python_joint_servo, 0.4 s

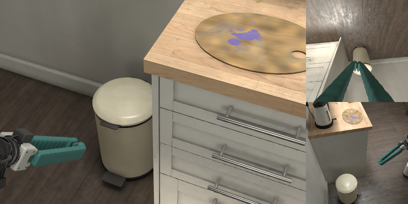R joints -51 32 144 7 -39 11, 576 577 566, 49 47 -74, -58 81 13, 0. Torso joints 185. Camera 510 -252 1564, 24 65 -72, 93 -36 -1
arm.servo_j([-0.882, 0.567, 2.517, 0.125, -0.686, 0.184])
arm.gripper.move(0.000)
torso.move(0.185)

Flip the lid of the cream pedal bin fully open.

arm.servo_j([-0.923, 0.773, 2.510, 0.124, -1.053, 0.147])
arm.gripper.move(0.001)
